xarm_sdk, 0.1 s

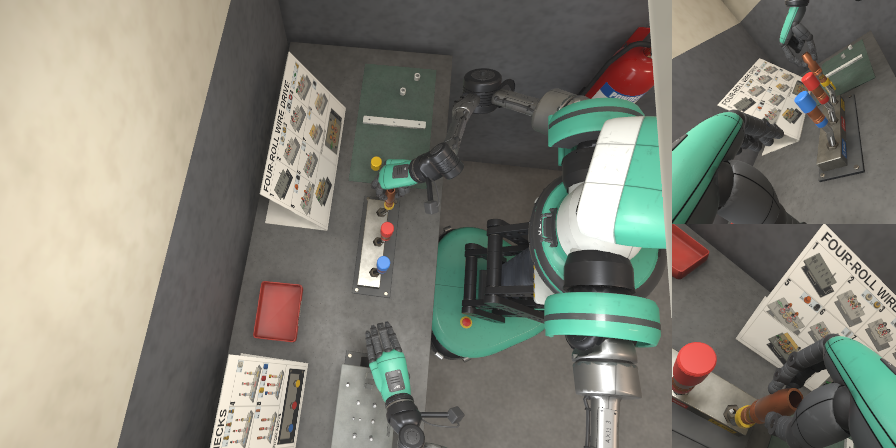R 459 -81 199, 0 0 -100, 100 -1 0, 17, tips 15 30 124, 25 59 125, 7 64 125, -10 42 56, -22 42 51. L 421 307 208, 14 -38 -91, -32 86 -41, 96, tips 15 12 123, 21 -106 124, 4 -106 125, -13 -107 122, -28 -104 102. Base. Camera 493 336 1281, 8 -28 -96, -99 -13 -5
right.set_servo_cartesian([458.7, -81.3, 199.5, -180.0, 0.0, 89.4])
right.set_gripper_position(148)
right.move_thumb(14.8, 30.0, 124.3)
right.move_index(25.1, 59.4, 125.2)
right.move_middle(6.7, 64.0, 125.3)
right.move_ring(-9.6, 41.6, 56.3)
right.move_little(-21.8, 41.7, 51.1)
left.set_servo_cartesian([421.0, 306.7, 207.5, -155.9, -0.2, -159.8])
left.set_gripper_position(850)
left.move_thumb(15.0, 12.0, 123.1)
left.move_index(21.1, -105.7, 124.2)
left.move_middle(4.0, -106.2, 125.3)
left.move_ring(-12.5, -106.9, 121.5)
left.move_little(-28.1, -104.4, 102.2)
base.move(0.0, 0.0, 0.0)

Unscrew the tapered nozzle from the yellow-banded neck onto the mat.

right.set_servo_cartesian([457.5, -80.8, 211.2, -179.9, 0.0, 89.5])
right.set_gripper_position(17)
right.move_thumb(17.6, 59.6, 112.3)
right.move_index(21.7, 45.8, 119.8)
right.move_middle(5.8, 48.0, 117.5)
right.move_ring(-10.6, 43.6, 55.3)
right.move_little(-21.5, 41.8, 51.0)
left.set_servo_cartesian([420.9, 306.6, 207.8, -155.9, -0.2, -159.8])
base.move(0.1, 0.1, 0.0)
